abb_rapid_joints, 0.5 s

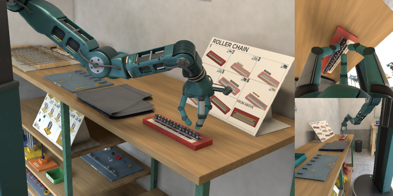R joints 80 50 59 33 -85 126, 237 -563 76, 0 0 -100, -92 38 0, 25, tips 0 -21 152, 18 10 152, -18 10 152. Torso joints 655. Base. Camera -835 -966 551, 83 45 -33, 49 -87 3
MoveAbsJ [80.3,49.9,58.8,33.0,-85.3,126.3], vmax, fine, tool0;
g_MoveTo 24.9;
Set_thumb [0.0,-21.0,152.4];
Set_index [17.9,10.3,152.4];
Set_middle [-17.9,10.3,152.4];
Set_torso [654.6];
Set_base [0.0,0.0,0.0];

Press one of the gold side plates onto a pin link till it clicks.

MoveAbsJ [80.4,50.1,58.9,33.0,-85.7,126.5], vmax, fine, tool0;
g_MoveTo 24.6;
Set_thumb [0.0,-20.4,152.4];
Set_index [17.9,10.6,152.4];
Set_middle [-17.8,10.6,152.3];
